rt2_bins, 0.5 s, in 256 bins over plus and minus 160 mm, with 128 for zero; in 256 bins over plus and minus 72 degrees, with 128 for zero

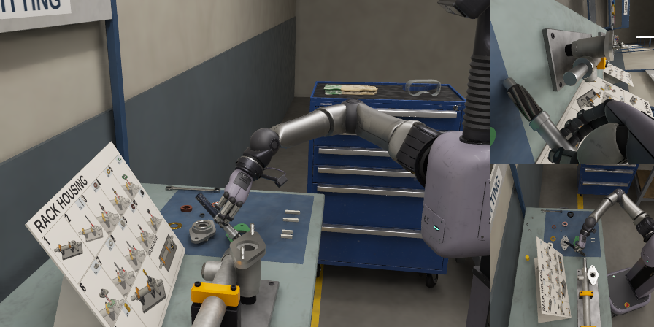R 508 -216 85, 53 -13 -84, 26 97 2, 13, tips 16 22 104, 19 50 106, 3 47 104, -8 36 47. Base. Camera 593 850 572, -12 -94 -31, -99 13 -1

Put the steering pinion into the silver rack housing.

0 128 129 140 121 103 134 255 127 128 128 128 128 128 128 128 128 128 128 128 128 128 128
